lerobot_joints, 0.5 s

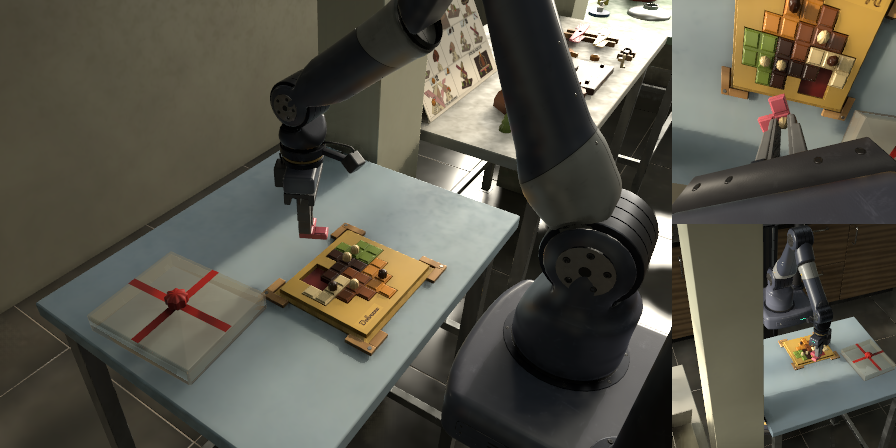R joints -2 36 92 0 51 -28, 495 16 76, 0 0 -100, -50 87 0, 13. Torso joints 517. Base. Camera 2 622 660, 46 -65 -60, -81 -58 0
{"j1.pos": -2.0, "j2.pos": 36.3, "j3.pos": 92.5, "j4.pos": -0.1, "j5.pos": 51.1, "j6.pos": -27.6, "grip.pos": 12, "t1.pos": 517.3, "forward.pos": 0.0, "left.pos": 0.0, "turn_left.pos": 0.0}

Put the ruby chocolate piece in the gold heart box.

{"j1.pos": -7.7, "j2.pos": 32.8, "j3.pos": 98.7, "j4.pos": 0.4, "j5.pos": 48.5, "j6.pos": -1.7, "grip.pos": 8, "t1.pos": 517.3, "forward.pos": -0.1, "left.pos": 0.0, "turn_left.pos": 0.0}
